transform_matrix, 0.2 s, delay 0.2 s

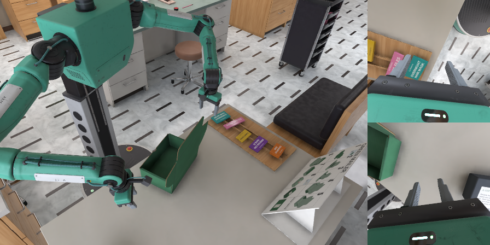R 514 -416 173, 9 18 -98, 56 -82 -10, 40. L 528 220 112, -1 0 -100, -99 17 1, 80. Base. Camera 894 -756 1014, -33 64 -69, 88 47 1
right matrix: 0.827 0.556 0.085 0.514 0.537 -0.825 0.177 -0.416 0.169 -0.101 -0.980 0.173; gripper: 0.040
left matrix: -0.170 -0.985 -0.007 0.528 -0.985 0.170 -0.005 0.220 0.006 0.006 -1.000 0.112; gripper: 0.080
base: 0.000 0.000 0.000

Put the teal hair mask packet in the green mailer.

right matrix: 0.826 0.557 0.091 0.514 0.538 -0.825 0.172 -0.416 0.171 -0.093 -0.981 0.173
left matrix: -0.453 -0.891 -0.001 0.577 -0.891 0.453 -0.001 0.288 0.002 0.001 -1.000 0.094
